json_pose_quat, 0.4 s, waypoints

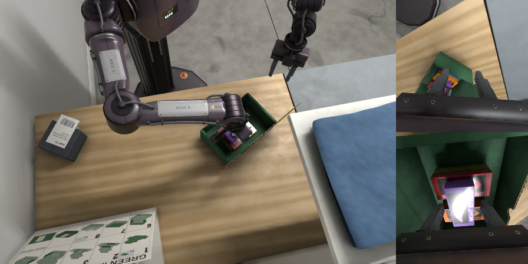R 530 -81 62, 3 27 -96, -100 8 0, 70. L 510 136 172, 12 -27 -96, 90 44 -1, 51. Base. Camera 672 -443 1054, -23 24 -94, 71 71 1
{"right": {"position": [0.530, -0.081, 0.062], "rotation": [0.103, -0.672, 0.728, 0.093], "gripper": 0.070}, "left": {"position": [0.510, 0.136, 0.172], "rotation": [0.123, 0.523, 0.839, -0.083], "gripper": 0.051}, "base": [0.000, 0.000, 0.000]}

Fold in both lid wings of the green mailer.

{"right": {"position": [0.530, -0.081, 0.082], "rotation": [0.103, -0.672, 0.728, 0.092]}, "left": {"position": [0.510, 0.135, 0.173], "rotation": [0.121, 0.524, 0.839, -0.083]}}
